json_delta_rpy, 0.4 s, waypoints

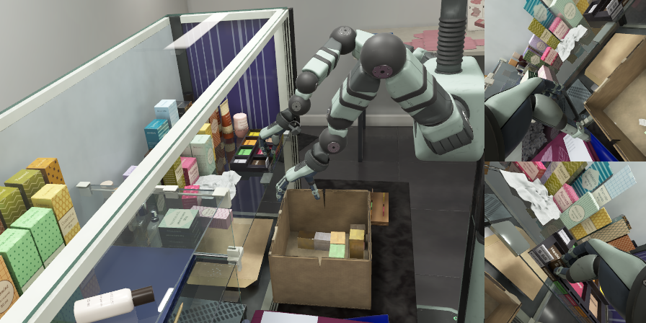R 580 -51 349, 8 -1 -100, 99 8 8, 0, tips 13 33 104, 18 45 105, 4 42 105, -11 39 102. L 436 226 368, 1 0 -100, -100 -1 -1, 81, tips 13 10 103, 18 -89 104, 3 -89 105, -11 -90 102. Base. Camera 221 1354 1093, 27 -84 -46, -96 -25 -11

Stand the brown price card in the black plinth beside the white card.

{"right": {"position": {"x": 0.2, "y": -1.0, "z": -8.1}, "rotation": {"roll": 0.1, "pitch": 0.1, "yaw": 0.0}, "thumb": {"thumb_x": -0.7, "thumb_y": 7.3, "thumb_z": -2.3}, "index": {"index_x": -0.4, "index_y": -4.6, "index_z": -1.7}, "middle": {"middle_x": 0.2, "middle_y": -3.6, "middle_z": -1.7}, "ring": {"ring_x": 0.3, "ring_y": 0.4, "ring_z": -0.2}}, "left": {"position": {"x": 0.4, "y": -0.8, "z": 0.0}}, "base": {"forward": 0.2, "left": -0.2, "turn_left": 0.0}}
